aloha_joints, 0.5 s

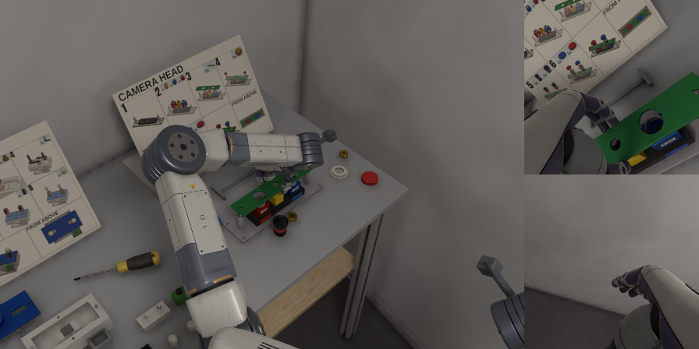R joints 117 13 -83 93 -100 96 -101, 519 42 274, 0 0 -100, 100 0 0, 96, tips 15 -12 123, 21 106 124, 4 106 125, -13 107 122, -28 104 102. L joints 15 120 -38 101 81 -81 117, 303 689 90, -1 0 -100, 42 -91 -1, 42, tips 15 -18 124, 24 -75 125, 6 -75 125, -10 -43 56, -22 -41 51. Torso joints 606. Base. Camera -17 -206 1097, 21 67 -72, 95 -30 0
[0.264, 2.097, -0.668, 1.768, 1.411, -1.410, 2.041, 0.44, 0.015, -0.018, 0.124, 0.024, -0.075, 0.125, 0.006, -0.075, 0.125, -0.010, -0.043, 0.056, -0.022, -0.041, 0.051, 2.039, 0.228, -1.443, 1.631, -1.739, 1.667, -1.757, 1.00, 0.015, -0.012, 0.123, 0.021, 0.106, 0.124, 0.004, 0.106, 0.125, -0.013, 0.107, 0.122, -0.028, 0.104, 0.102, 0.606, 0.000, 0.000, 0.000]

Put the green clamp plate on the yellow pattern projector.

[0.273, 2.087, -0.688, 1.764, 1.415, -1.391, 2.029, 0.28, 0.018, -0.047, 0.116, 0.023, -0.060, 0.122, 0.005, -0.060, 0.121, -0.010, -0.043, 0.056, -0.021, -0.041, 0.051, 2.039, 0.229, -1.443, 1.632, -1.738, 1.667, -1.757, 1.00, 0.015, -0.012, 0.123, 0.021, 0.106, 0.124, 0.004, 0.106, 0.125, -0.013, 0.107, 0.122, -0.028, 0.104, 0.102, 0.606, 0.000, 0.000, 0.000]
